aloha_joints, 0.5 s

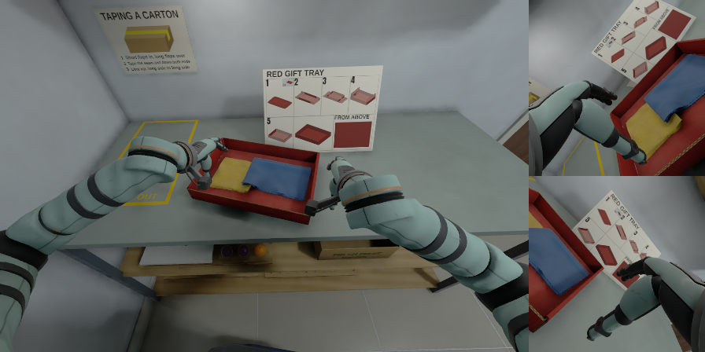R joints 56 36 -40 130 60 -131 110, 509 -94 941, 31 0 -95, 95 0 31, 81, tips 13 -11 103, 18 88 105, 3 90 106. L joints 45 58 -26 126 59 -88 74, 550 200 942, 30 -6 -95, -93 18 -31, 81, tips 12 11 103, 18 -89 104, 3 -90 106. Torso joints 193. Base. Head 8 36. Camera 185 13 1310, 67 11 -73, 13 -99 -3
[0.785, 1.013, -0.446, 2.193, 1.033, -1.534, 1.287, 1.00, 0.012, 0.011, 0.103, 0.018, -0.089, 0.104, 0.003, -0.090, 0.106, 0.976, 0.631, -0.700, 2.268, 1.041, -2.287, 1.927, 1.00, 0.013, -0.011, 0.103, 0.018, 0.088, 0.105, 0.003, 0.090, 0.106, 0.193, 0.000, 0.000, 0.000, 0.138, 0.629]

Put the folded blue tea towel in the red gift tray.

[0.791, 1.002, -0.455, 2.168, 1.028, -1.522, 1.273, 1.00, 0.013, 0.011, 0.103, 0.018, -0.089, 0.105, 0.003, -0.090, 0.106, 0.980, 0.635, -0.704, 2.247, 1.029, -2.256, 1.910, 1.00, 0.013, -0.011, 0.103, 0.018, 0.090, 0.104, 0.003, 0.090, 0.106, 0.193, -0.126, 0.000, -0.002, 0.138, 0.629]
